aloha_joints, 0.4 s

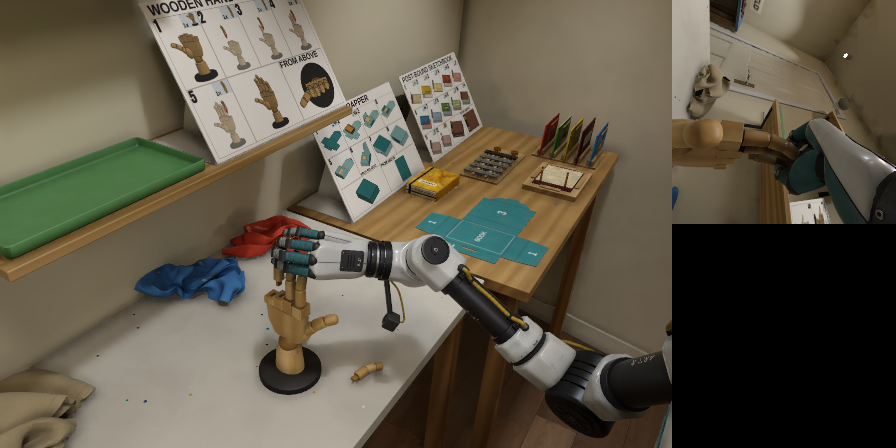R joints 24 25 103 87 -39 -111, 645 -212 241, 98 11 -14, -4 90 43, 10, tips 15 37 123, 21 61 125, 5 62 124, -12 59 122, -28 61 109. Torso joints 337. Base. Camera 112 369 761, 51 -70 -50, -81 -59 0
[0.417, 0.432, 1.801, 1.511, -0.688, -1.936, 0.11, 0.015, 0.037, 0.123, 0.021, 0.061, 0.125, 0.005, 0.062, 0.124, -0.012, 0.059, 0.122, -0.028, 0.061, 0.109, 0.337, 0.000, 0.000, 0.000]

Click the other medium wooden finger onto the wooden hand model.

[0.385, 0.407, 1.827, 1.455, -0.692, -1.989, 0.00, 0.016, 0.057, 0.115, 0.020, 0.047, 0.119, 0.005, 0.056, 0.122, -0.012, 0.057, 0.121, -0.028, 0.061, 0.109, 0.337, 0.000, 0.000, 0.000]
